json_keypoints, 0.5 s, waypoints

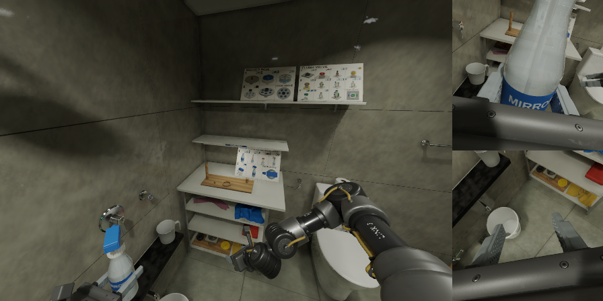R 534 -240 1001, 69 12 -71, 17 -98 0, 68. L 516 118 1148, 79 -59 -17, -60 -80 0, 56. Base. Head -22 20. Camera 137 -34 1625, 87 -35 -34, -37 -93 0
{"right": {"points": [450.5, -254.3, 1086.0, 526.1, -196.5, 1000.7, 541.5, -283.1, 1000.9]}, "left": {"points": [421.4, 189.2, 1169.0, 492.7, 87.5, 1148.0, 538.6, 148.2, 1148.0]}, "base": [0.0, 0.0, 0.000], "head": [-0.383, 0.352]}

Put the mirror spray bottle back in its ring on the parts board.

{"right": {"points": [450.1, -254.5, 1085.9, 525.7, -196.6, 1000.7, 541.1, -283.2, 1000.9]}, "left": {"points": [420.9, 188.9, 1169.4, 494.8, 90.7, 1148.5, 535.5, 144.6, 1148.5]}, "base": [109.9, -17.1, -0.319], "head": [-0.382, 0.354]}
